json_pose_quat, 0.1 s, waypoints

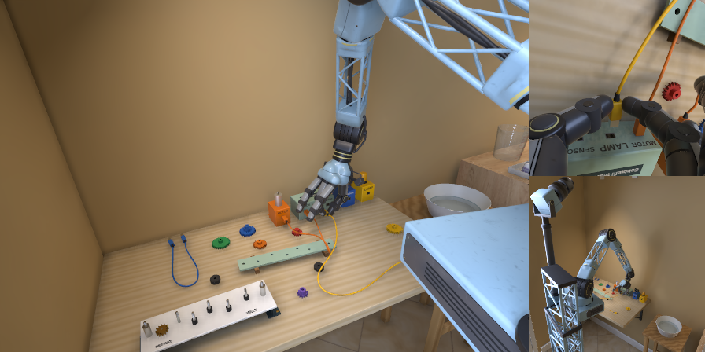R 634 201 54, -11 28 -95, -35 89 30, 9, tips 0 -16 175, 30 95 176, 0 16 178, -30 94 176. Camera -198 491 610, 90 -9 -43, -14 -99 -7
{"arm": {"position": [0.634, 0.201, 0.054], "rotation": [0.027, 0.183, -0.971, -0.150], "gripper": 0.009, "thumb": [0.000, -0.016, 0.175], "index": [0.030, 0.095, 0.176], "middle": [0.000, 0.016, 0.178], "ring": [-0.030, 0.094, 0.176]}}

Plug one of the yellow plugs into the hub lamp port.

{"arm": {"position": [0.639, 0.202, 0.049], "rotation": [0.023, 0.181, -0.972, -0.151], "gripper": 0.001, "thumb": [0.000, 0.007, 0.164], "middle": [0.000, -0.020, 0.159], "ring": [-0.030, 0.094, 0.177]}}
